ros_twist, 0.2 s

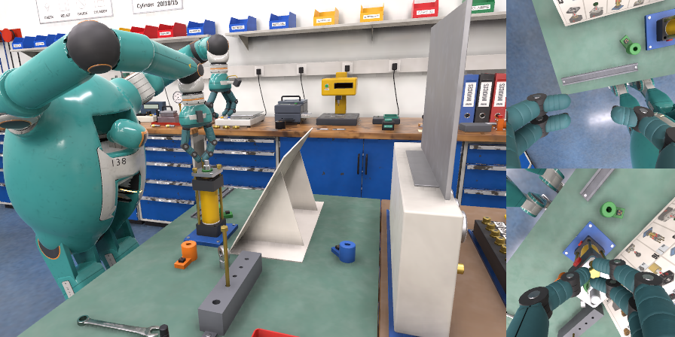R 376 23 228, 5 2 -100, 70 71 5, 0, tips 0 -9 145, 12 10 146, -12 6 146. L 331 277 305, 0 0 -100, -25 -97 0, 41, tips 0 30 129, 12 -28 130, -12 -28 130. Base. Camera 850 -850 457, -33 91 -26, 94 33 -4

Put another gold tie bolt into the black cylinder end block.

right_twist: {linear: {x: 0.000, y: 0.001, z: -0.031}, angular: {x: 0.00, y: 0.00, z: 0.00}}
right_gripper: {position: 0.000}
right_thumb: {thumb_x: 0.000, thumb_y: 0.000, thumb_z: 0.000}
right_index: {index_x: 0.000, index_y: 0.000, index_z: 0.000}
right_middle: {middle_x: 0.000, middle_y: 0.000, middle_z: 0.000}
left_twist: {linear: {x: 0.000, y: 0.000, z: 0.000}, angular: {x: 0.00, y: 0.00, z: 0.00}}
left_gripper: {position: 0.041}
left_thumb: {thumb_x: 0.000, thumb_y: 0.000, thumb_z: 0.000}
left_index: {index_x: 0.000, index_y: 0.000, index_z: 0.000}
left_middle: {middle_x: 0.000, middle_y: 0.000, middle_z: 0.000}
cmd_vel: {linear: {x: 0.000, y: 0.000}, angular: {z: 0.00}}
